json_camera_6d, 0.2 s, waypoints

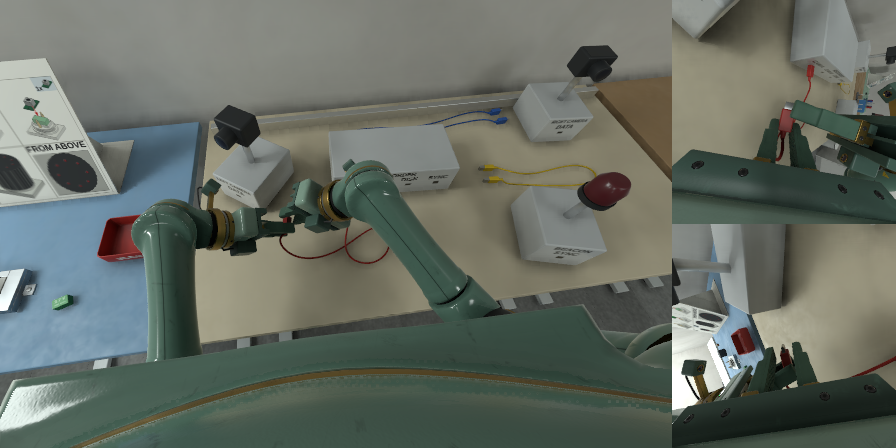R -90 -17 564, -68 15 72, 71 38 59, 24. L -104 12 560, 69 2 72, 70 -28 -66, 16. Base. Camera 595, 0 -47 -88
{"right": {"position": [-0.090, -0.017, 0.564], "rotation": [0.180, -0.913, 0.367, 0.710, 0.379, 0.594], "gripper": 0.024}, "left": {"position": [-0.104, 0.012, 0.560], "rotation": [-0.186, -0.961, 0.205, 0.700, -0.276, -0.659], "gripper": 0.016}, "base": [0.000, 0.000, 0.000]}

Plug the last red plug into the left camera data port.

{"right": {"position": [-0.074, -0.025, 0.551], "rotation": [0.179, -0.913, 0.366, 0.711, 0.378, 0.593], "gripper": 0.024}, "left": {"position": [-0.103, 0.012, 0.560], "rotation": [-0.187, -0.961, 0.205, 0.699, -0.276, -0.659], "gripper": 0.000}, "base": [0.000, 0.000, 0.000]}
